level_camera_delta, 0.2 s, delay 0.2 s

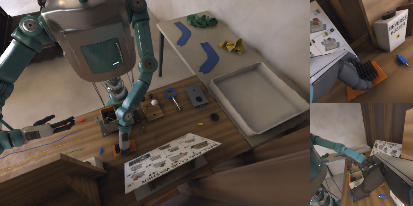R -403 570 263, 19 58 79, 98 -7 -18, 80, tips 15 -1 124, 21 94 125, 4 94 125. L -185 834 204, -25 97 -7, -27 0 96, 51, tips 15 -13 124, 21 -80 125, 4 -80 125. Base. Camera 863, 0 86 51, 100 0 0

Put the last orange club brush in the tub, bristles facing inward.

R500500500500500500501t500500500i500500500m500500500 L500500500500500500479t501486498i500511499m500506500 B500500500
